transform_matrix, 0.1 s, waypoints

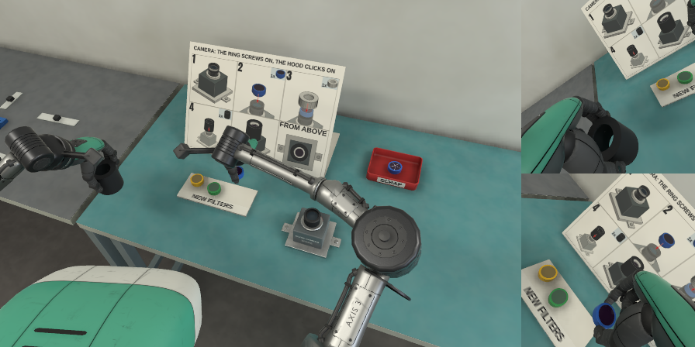R 650 -109 907, 0 0 -100, 100 0 0, 18, tips 15 24 124, 16 70 125, 6 44 63, -10 42 56, -22 42 51. L 595 179 972, 0 0 -100, -99 17 0, 49, tips 15 -13 124, 24 -78 126, 6 -77 125, -10 -43 56, -22 -42 51. Camera 30 -218 1636, 64 5 -77, 1 -100 -6
right matrix: -0.004 1.000 0.001 0.650 1.000 0.004 -0.001 -0.109 -0.001 0.001 -1.000 0.907; gripper: 0.018; thumb: 0.015 0.024 0.124; index: 0.016 0.070 0.125; middle: 0.006 0.044 0.063; ring: -0.010 0.042 0.056; little: -0.022 0.042 0.051
left matrix: -0.171 -0.985 -0.001 0.595 -0.985 0.171 -0.002 0.179 0.002 0.001 -1.000 0.972; gripper: 0.049; thumb: 0.015 -0.013 0.124; index: 0.024 -0.078 0.126; middle: 0.006 -0.077 0.125; ring: -0.010 -0.043 0.056; little: -0.022 -0.042 0.051

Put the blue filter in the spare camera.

right matrix: -0.003 1.000 -0.001 0.644 1.000 0.003 -0.002 -0.120 -0.002 -0.001 -1.000 0.922; gripper: 0.004; thumb: 0.016 0.039 0.121; index: 0.017 0.055 0.122; middle: 0.006 0.045 0.063; ring: -0.011 0.044 0.055; little: -0.021 0.041 0.051
left matrix: -0.185 -0.983 -0.001 0.595 -0.983 0.185 0.004 0.179 -0.004 0.002 -1.000 0.973; gripper: 0.035; thumb: 0.020 -0.055 0.111; index: 0.020 -0.056 0.121; middle: 0.006 -0.057 0.119; little: -0.021 -0.041 0.052
